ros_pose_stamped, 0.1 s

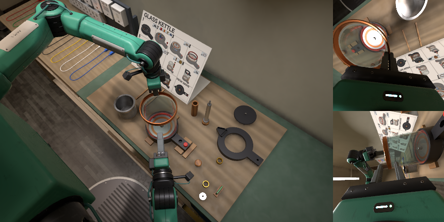R 412 -97 191, 71 71 0, 0 0 -100, 34. L 549 52 205, 0 0 -100, 64 77 -1, 3. Base. Camera 217 -350 916, 35 37 -86, 65 -75 -6
right_pose: {position: {x: 0.4119, y: -0.0969, z: 0.1911}, orientation: {x: -0.654, y: 0.269, z: -0.271, w: 0.653}}
right_gripper: {position: 0.0342}
left_pose: {position: {x: 0.5491, y: 0.0521, z: 0.2046}, orientation: {x: -0.341, y: -0.940, z: 0.003, w: 0.001}}
left_gripper: {position: 0.0032}
base: {forward: 0.0000, left: 0.0000, turn_left: 0.000}

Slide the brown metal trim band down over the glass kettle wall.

right_pose: {position: {x: 0.4118, y: -0.0971, z: 0.1911}, orientation: {x: -0.654, y: 0.269, z: -0.271, w: 0.653}}
left_pose: {position: {x: 0.5492, y: 0.0517, z: 0.2022}, orientation: {x: -0.341, y: -0.940, z: 0.004, w: 0.002}}
left_gripper: {position: 0.0000}
base: {forward: 0.0001, left: 0.0000, turn_left: 0.000}
